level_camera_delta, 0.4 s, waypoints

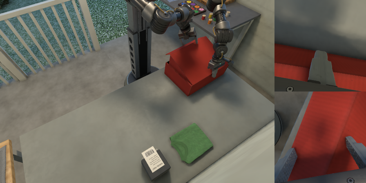R 359 795 996, 41 91 2, 86 -38 -33, 91. L 500 883 742, 9 97 -23, -85 -5 -53, 0. Base. Camera 1777, -4 82 58, 100 5 0

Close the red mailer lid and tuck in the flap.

R506500490500500500499 L500500500 B500500500
